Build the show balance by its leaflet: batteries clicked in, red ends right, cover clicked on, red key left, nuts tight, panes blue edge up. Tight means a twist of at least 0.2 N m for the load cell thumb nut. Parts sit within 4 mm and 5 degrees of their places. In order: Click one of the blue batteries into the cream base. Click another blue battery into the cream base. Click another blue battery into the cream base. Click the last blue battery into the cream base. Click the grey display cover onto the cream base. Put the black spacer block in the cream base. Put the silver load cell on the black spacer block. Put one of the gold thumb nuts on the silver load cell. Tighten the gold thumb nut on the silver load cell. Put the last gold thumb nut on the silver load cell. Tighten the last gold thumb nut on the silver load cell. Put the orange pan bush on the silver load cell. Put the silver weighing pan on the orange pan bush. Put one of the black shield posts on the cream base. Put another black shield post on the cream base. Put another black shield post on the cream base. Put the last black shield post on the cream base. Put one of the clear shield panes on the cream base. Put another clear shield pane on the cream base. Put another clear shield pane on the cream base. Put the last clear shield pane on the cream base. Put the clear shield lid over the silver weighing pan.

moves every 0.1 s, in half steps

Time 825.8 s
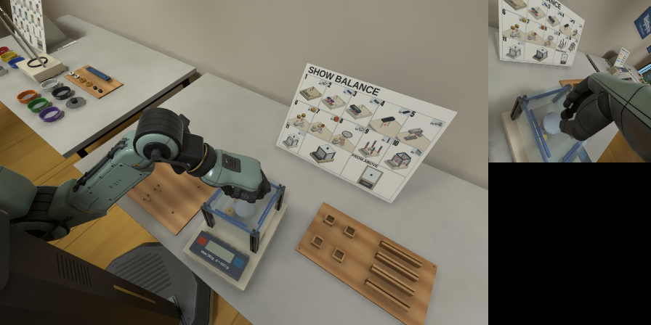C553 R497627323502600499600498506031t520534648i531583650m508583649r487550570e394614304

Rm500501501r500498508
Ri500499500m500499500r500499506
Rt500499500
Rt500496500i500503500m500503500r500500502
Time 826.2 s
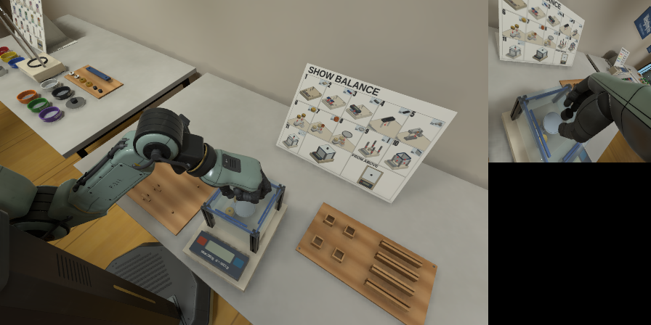C553 R497627323502600499600498506037t520529649i531584650m508584650r487548578e394614304

hold
hold
Rt500499500i499500500
Rt500499500i500501500m500501500
R500498500
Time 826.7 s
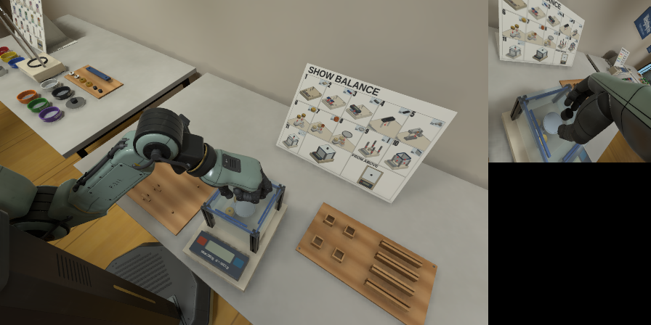C553 R497627323502600499600498506044t519525649i531587650m508588650r487548579e394614304

hold
hold
R500496500
R499492502
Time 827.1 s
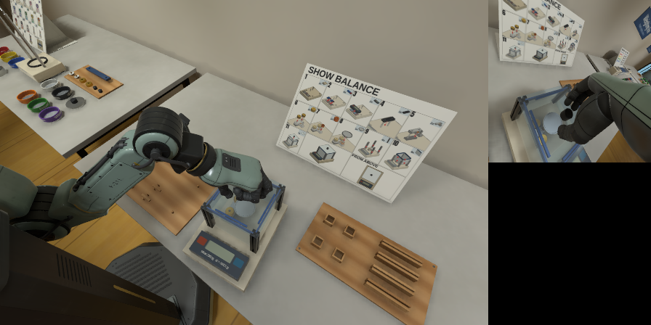C553 R497626323502600499600498506045t519524649i531588650m508588650r487548579e394614304

R499486502
R500480500
R498472499
R498468499
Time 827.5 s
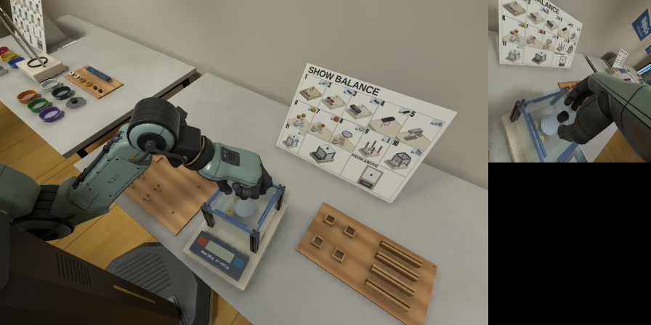C553 R497622323502600499600498506045t519524649i531588650m508588650r487548579e396614305

R500466500
R500464500
R500464500
R500466500
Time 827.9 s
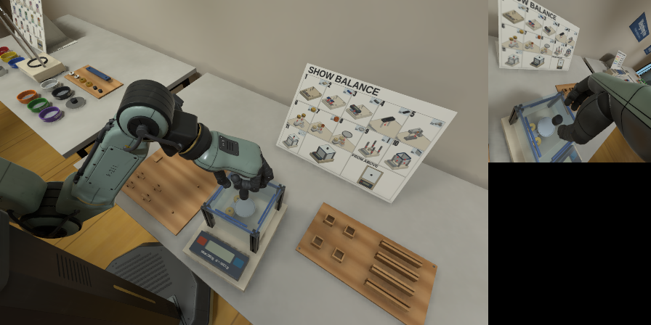C553 R497613323502600499600498506045t519524649i531588650m508588650r487548579e401612305

R502470501
R502478501
R500490500
R500496500
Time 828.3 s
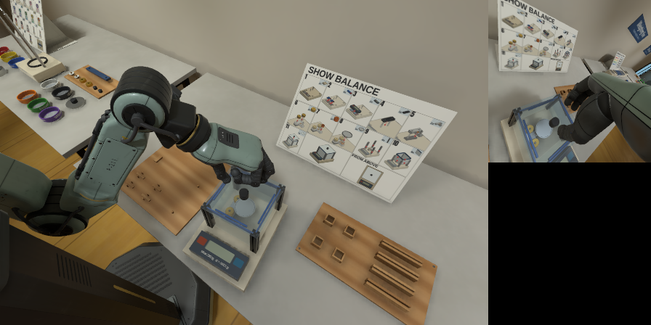C553 R497609323502600499600498506045t519524649i531588650m508588650r487548579e404611306

hold
hold
R495500508t500499500i500501500m500501500
R488498516t500495500i500505500m500505500
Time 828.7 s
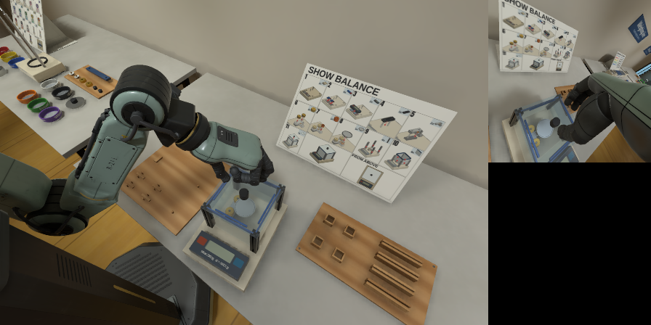C553 R497609323502600499600498506045t519524649i531588650m508588650r487548579e404611306

R481498526500498500500t500492500i500508500m500508500
R476496534t500489500i500510500m500510500
R469496544502496501500t500489500i500510500m500511500
R465496551t500489500i500511500m500511500
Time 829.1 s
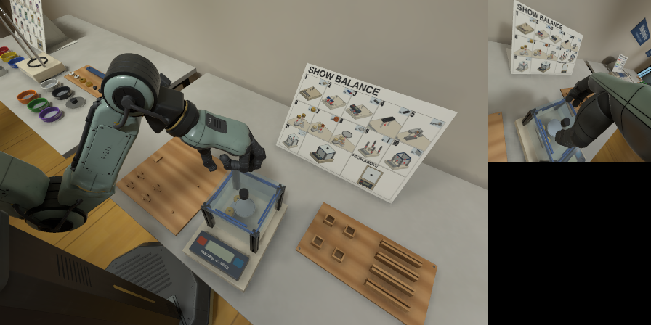C553 R490608332502600499600498508070t519512649i531601650m508601650r487548579e402612308

R463498554499496502500t500489500i500511500m500511500
R463498554499494502500t500488500i500511500m500511500
R463496554502494501500t500488500i500511500m500511500
R461496553502496501500t500489500i500510500m500511500
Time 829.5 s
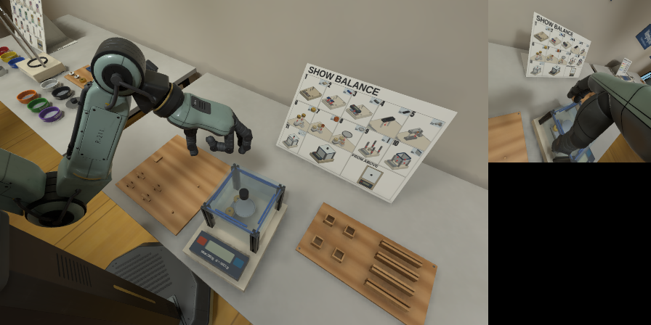C553 R482608345501600499599499511100t519497649i531616650m509615650r487548579e398612312

R463494554502496501500t501490499i500510499m500511499
R463494554502496501500t501492499i500507499m500509500
R463496554501496503500i500505499
R463498554501494503500
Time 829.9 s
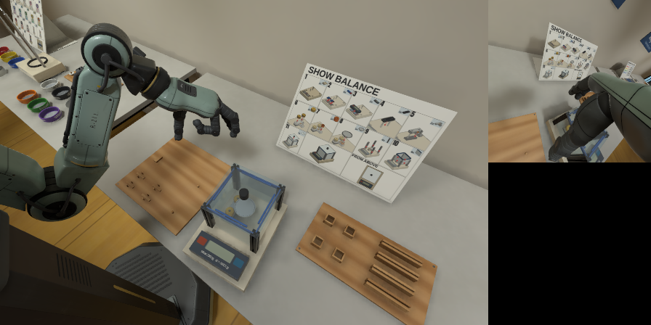C553 R474607357501600499599499514115t520487648i531625649m509626650r487548579e395613316

R463496554500494500500
R462496552500496500500
R468496546502496501500
R475496539
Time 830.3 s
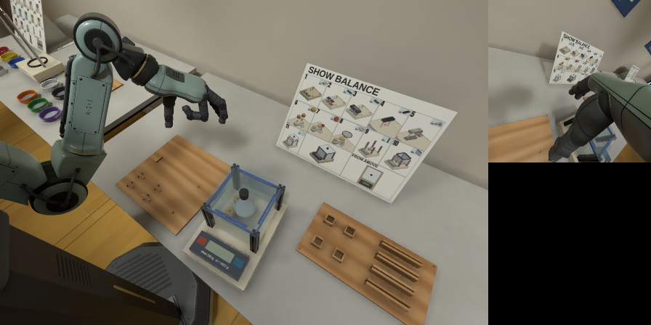C553 R466606368501600500598499518115t520487647i531626649m509626650r487548579e393612319

R482498529501498503500
R487498520
R494498510500498500500
hold
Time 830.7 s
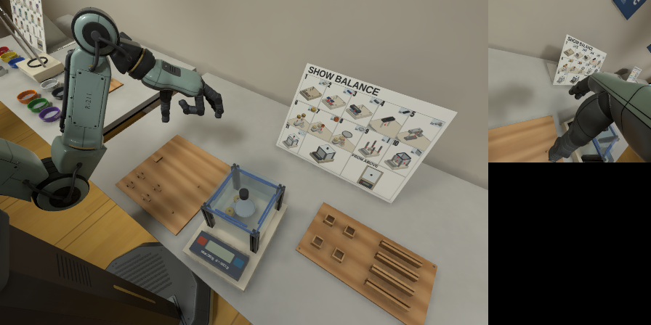C553 R464606371501600500598500518115t520487647i531626649m509626650r487548579e393612322

R498500499
hold
hold
hold
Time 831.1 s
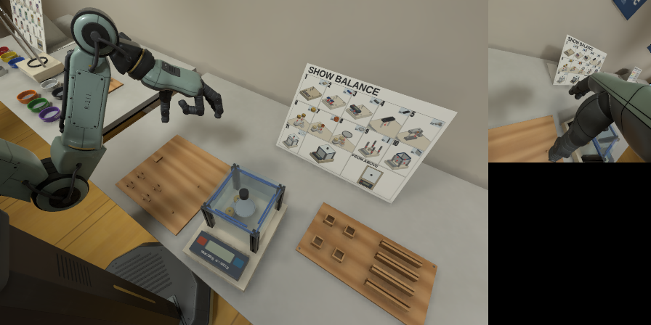C553 R463606371501600500598500519115t520487647i531626649m509626650r487548579e393612321

hold
hold
hold
hold
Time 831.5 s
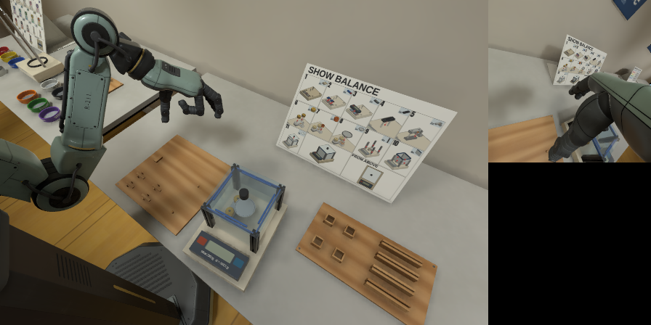C553 R464606371500600500598500519115t520487647i531626649m509626650r487548579e393612321

hold
hold
hold
hold
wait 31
done
